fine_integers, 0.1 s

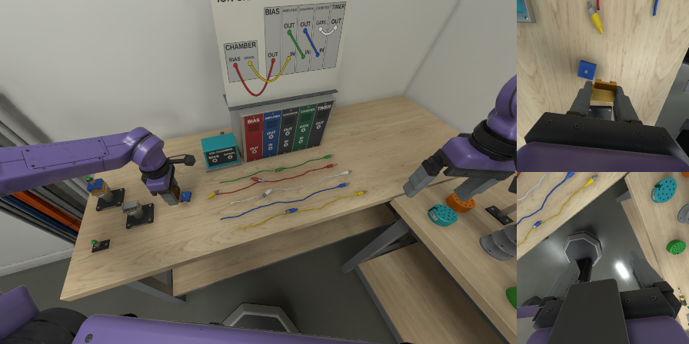R 383 -341 270, 0 0 -100, 0 -100 0, 94. L 443 302 81, 1 -1 -100, -97 -23 0, 40. Base. Camera 127 6 603, 64 5 -77, 8 -100 0
38304,-34143,27016,-31413,-28,-3,9400,44303,30198,8061,24601,-19461,207,3968,0,0,0

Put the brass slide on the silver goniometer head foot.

38274,-34135,27036,-31425,-27,-14,9400,42702,35912,8445,25548,-18209,21,2962,-1,0,-4
